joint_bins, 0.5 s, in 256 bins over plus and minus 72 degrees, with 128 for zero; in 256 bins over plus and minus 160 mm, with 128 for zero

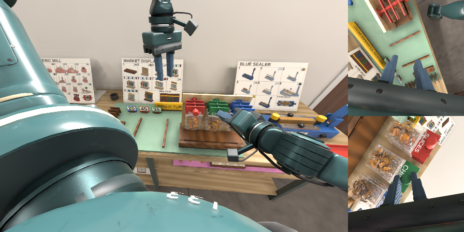R joints 81 24 -88 120 -152 42 109, 429 130 223, 48 80 -36, -43 57 71, 21. L joints -4 133 18 107 135 -87 -67, 364 339 333, 0 0 -100, -100 3 0, 34. Torso joints 352. Base. Head 42 41. Camera 92 56 488, 56 50 -66, 67 -75 0

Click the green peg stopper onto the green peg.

129 125 128 124 130 126 126 0 128 128 128 128 128 128 128 79 128 128 128 128 128 128
